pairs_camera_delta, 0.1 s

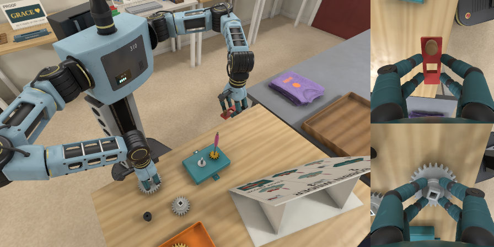R -133 207 716, 3 66 75, -55 -62 57, 17, tips 18 -15 130, 19 18 131, -19 18 131, -19 -14 130. L 192 -57 806, 3 66 75, -64 -56 52, 25, tips 19 20 131, 19 -21 131, -19 -21 131, -19 20 131. Base. Camera 1531, -3 -66 -75

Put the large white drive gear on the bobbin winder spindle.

R: position x=-1 y=-12 z=-14 rotation rx=+0.0 ry=-0.1 rz=+0.1 grip=-15 thumb thumb_x=+0 thumb_y=+5 thumb_z=-2 index index_x=+0 index_y=-10 index_z=-3 middle middle_x=+0 middle_y=-9 middle_z=-2 ring ring_x=+0 ring_y=+6 ring_z=-2 | L: position x=+0 y=+0 z=+0 rotation rx=-0.1 ry=+0.0 rz=+0.0 grip=-15 thumb thumb_x=+0 thumb_y=-10 thumb_z=-3 index index_x=+0 index_y=+17 index_z=-6 middle middle_x=+0 middle_y=+17 middle_z=-6 ring ring_x=+0 ring_y=-16 ring_z=-5 | base forward=+0 left=+0 turn_left=+0.0
